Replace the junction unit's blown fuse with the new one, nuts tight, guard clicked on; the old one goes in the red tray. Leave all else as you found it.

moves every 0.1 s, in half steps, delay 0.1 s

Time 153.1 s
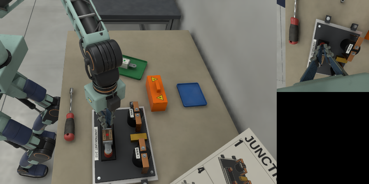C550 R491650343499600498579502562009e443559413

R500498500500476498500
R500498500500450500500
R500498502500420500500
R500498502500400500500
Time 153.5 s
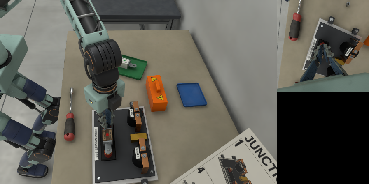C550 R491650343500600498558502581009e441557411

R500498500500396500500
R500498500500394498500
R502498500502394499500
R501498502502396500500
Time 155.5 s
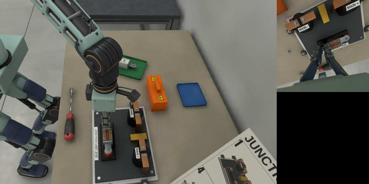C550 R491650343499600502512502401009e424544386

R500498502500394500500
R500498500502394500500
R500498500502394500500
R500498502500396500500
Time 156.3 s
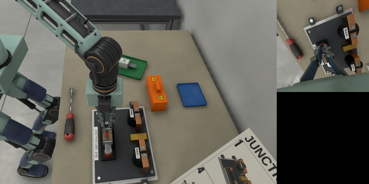C550 R491650343498600498599502515009e419544377

R500498500502436500500
R500498500502466500500
R500498500500486500500
hold
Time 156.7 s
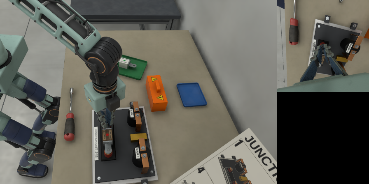C550 R491650343499600498579502562009e417544374

hold
R502498500500502500515
R502498500500502500507
R500500502500500500500
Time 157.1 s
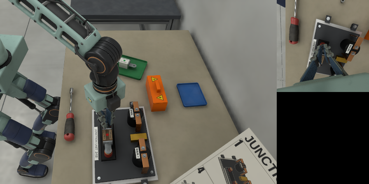C550 R491650343499600498579502562012e417544374

hold
hold
hold
R500494498
R500482498
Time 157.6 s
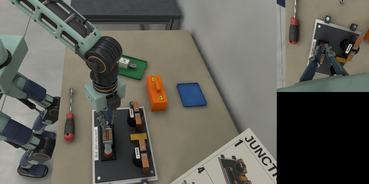C550 R491650343499600498579502562017e417544374

R500478498500508500500
R500488500500524500500
R500498500500550500500
R500502500500580500500
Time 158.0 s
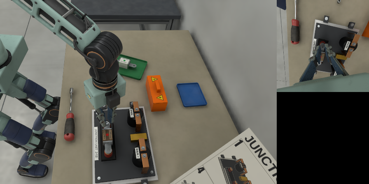C550 R491647343499600498583502555017e417543375

R500502502500598500500
R500500502500604500500
R500500500500604500500
R500500498500604500500
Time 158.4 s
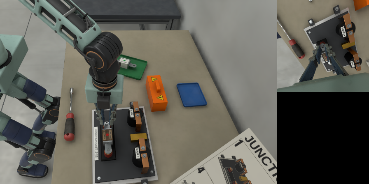C550 R491647343498600499598502480017e419543380

R500500500500606500500
R500500500502606500500e514502526
R500500500502606500500
R500500500500606500500
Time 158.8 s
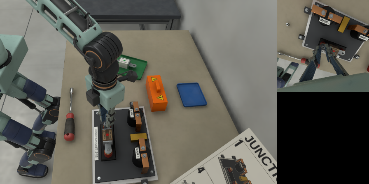C550 R491647343498600501562502422017e421543384

R500500500500604502500
R500500500500606502500
R500502500500606500500
R500500500500604500500
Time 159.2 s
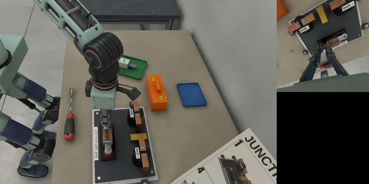C550 R492647343499600503487502401017e424544388

R500498500500608500500
R500500500500606500500
R498502501500604500500
R500500500500606500500
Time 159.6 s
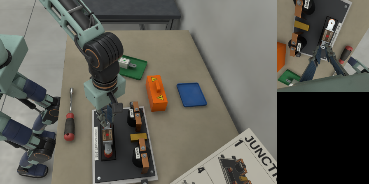C550 R492647343501600502420502440017e426544393

R500500500500604500500
R500500500500604500500
R500500500502606500500
R502500500500606500500
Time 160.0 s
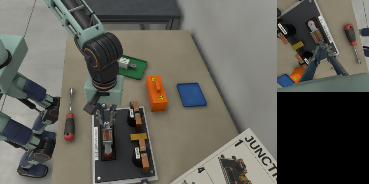C550 R491647342503600501403502526017e430547398

R500500500500606500500
R500500502500604500500e522516528
R500500500500606500500
R502500500500606500500
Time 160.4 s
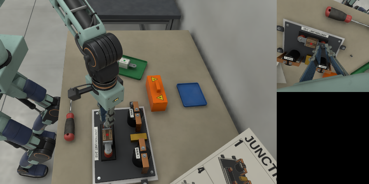C550 R491647342503600499452502588017e434550404

R500500500500604500500
R498502500501606502500
R500502500501606502500
R500500498500606500500
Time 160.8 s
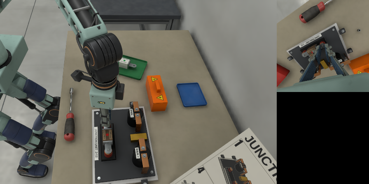C550 R491647343501600498519502598017e437553408

R500500500498590500500
R500500502500560500500e516520518
R500506500500534500500
R500514498500514500500
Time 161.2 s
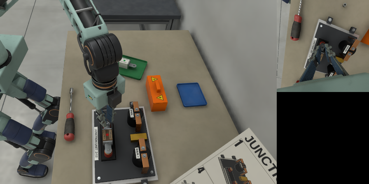C550 R491647343500600498577502564017e441558413

R500518500
R500514500
R500508500
hold
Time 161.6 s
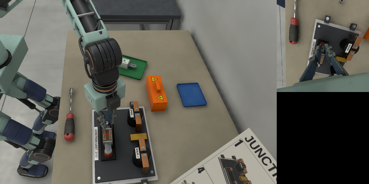C550 R491650343499600498579502561017e442559413

hold
hold
R500500500500500500484
hold
hold
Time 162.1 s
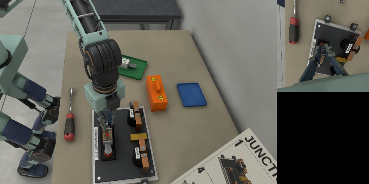C550 R491650343500600498579502561015e442559413

hold
hold
hold
R500498502500490500500
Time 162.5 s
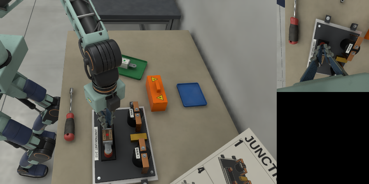C550 R491650343499600498579502561009e442559412

R500498502500476500500
R500498502500452500500
R500498502500420500500
R500498502500400500500e486482482
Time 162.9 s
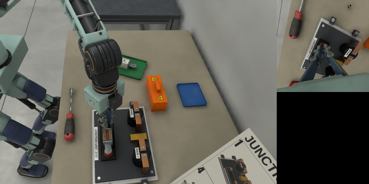C550 R491650342500600498559502581009e441557411

R500498502500394500500
R500498502500394500500
R500498502502394500500
R500498502502394500500
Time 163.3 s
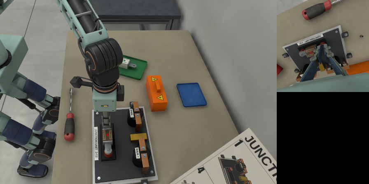C550 R491650342501600498484503599009e438553407

R500498502502396499500
R500498502502396499500
R500498500500392500500
R500498500500396500500
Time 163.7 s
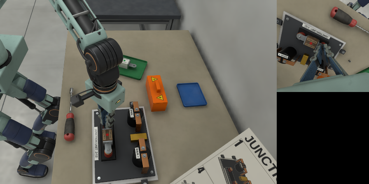C550 R491650342502600500418502557009e433549402

R500498500502394500500
R500498502502396500500
R500498502500394498500
R500498502500394498500
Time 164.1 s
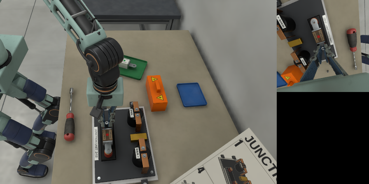C550 R491650343502600501402502482009e430547396

R502498500502392500500e490496481
R502498500502394500500
R502498500500396500500
R502498500500394498500
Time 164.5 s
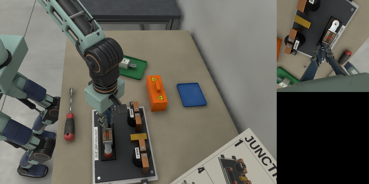C550 R491650343500600503445502417009e427545392

R502498500500394498500
R501498502500394498500
R502498500500394500500
R502498500500394500500
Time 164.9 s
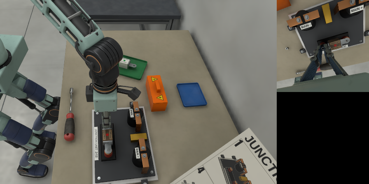C550 R491650343498600502522502402009e424544387

R501498502500394498500
R501498502500394498500
R501498502500394498500
R501498502502392500500
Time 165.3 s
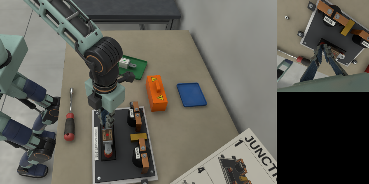C550 R491650343498600499590502456009e421543381

R501498502502392500500
R501498502500396498500
R501498502500396498500
R501498502500410500500
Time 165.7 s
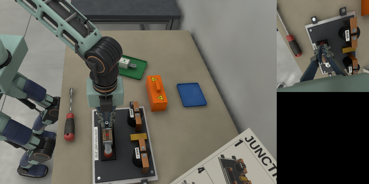C550 R491650343498600498594502535009e418544376

R500498502502440500500
R500498502502466499500
R500498502500486498500
R500498502500496500500
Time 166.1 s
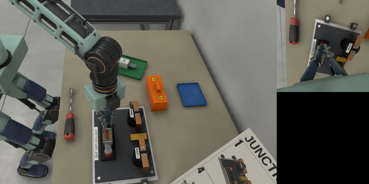C550 R491650343499600498579502562009e417544374

hold
hold
R500498502500500500514
R500498502500500500507
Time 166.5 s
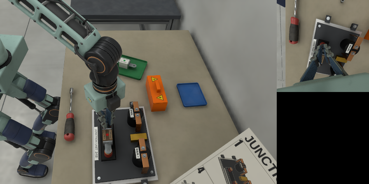C550 R491650343499600498579502562010e417544374

hold
hold
R500494498
R500482498
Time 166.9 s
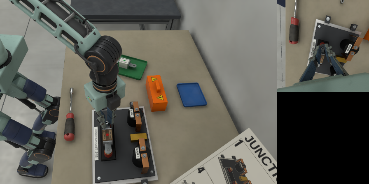C550 R491650343499600498578502562017e417544374

R500478500500510500500
R500488500500524500500
R500498500500548500500
R500502500502580500500
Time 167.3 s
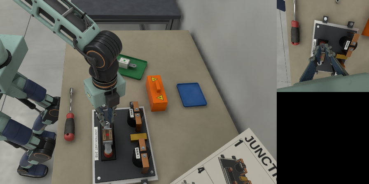C550 R491646343499600498589502545017e417543376

R500500500500598500500
R500500500500604500500e514500526
R500500500500604500500
R500500500500606500500
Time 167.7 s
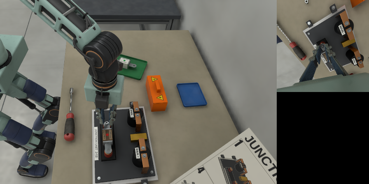C550 R491646343498600500595502470017e419543381

R500500500500604500500
R500500500500606500500
R500500500501604502500
R500502500501606502500
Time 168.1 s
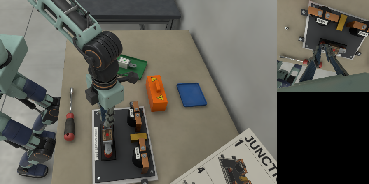C550 R491646343498600501554502416017e421543384

R500502500500606500500
R500500500500606500500
R500498500500606500500
R500500500500606500500
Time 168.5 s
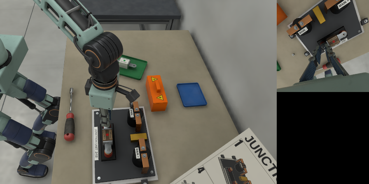C550 R492646343500600503477503403017e423543388

R500500500500606500500
R500500500500604500500
R500500500500606502500
R500500500500606502500e520510527
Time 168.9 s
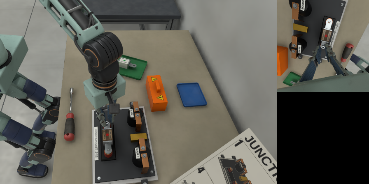C550 R492646343501600502409502458017e427545394

R500500500500604500500
R500500500500604500500
R498502500500606500500
R500500500500606500500
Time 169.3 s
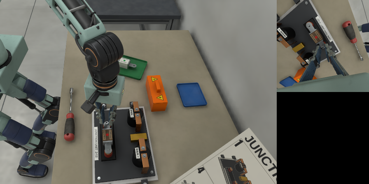C550 R491646342502600501403502526017e430546398

R500500500500604500500
R500500500500604500500
R500502500500606500500
R500502500500606500500
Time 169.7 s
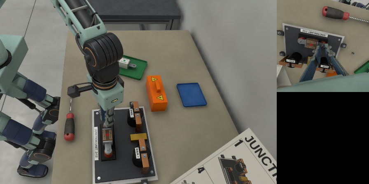C550 R491646342502600499451502587017e433549402

R502500500500606500500
R500500500500606500500e522522528
R500500500500606500500
R500500500500606502500
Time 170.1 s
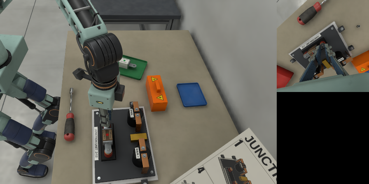C550 R491647342501600498539502592017e438554409

R500500500500588500500
R500500500500562500500e515520516
R500506500500534500500
R502514500500514500500
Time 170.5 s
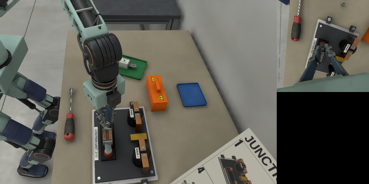C550 R491647343500600498577502564017e441557412

R498518500
R500514498
R500508500
R500502500
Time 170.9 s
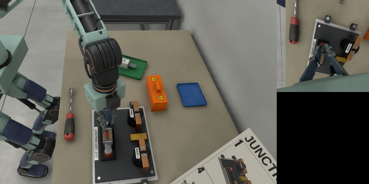C550 R491650343499600498579502562017e442559413

hold
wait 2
R500500500500500500484
hold
hold
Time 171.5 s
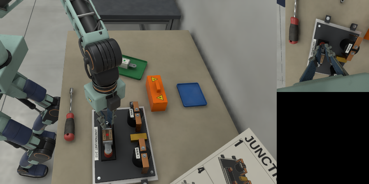C550 R491650343500600498579502562014e442559413

hold
hold
hold
R502500500500492500500
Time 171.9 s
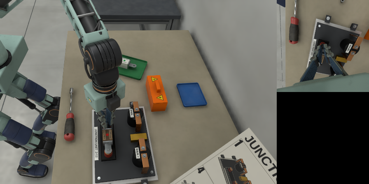C550 R491650343499600498579502562009e442559413

R501498502500478500500
R500498502500452500500
R500498502500420500500
R500498502500400500500e486480482
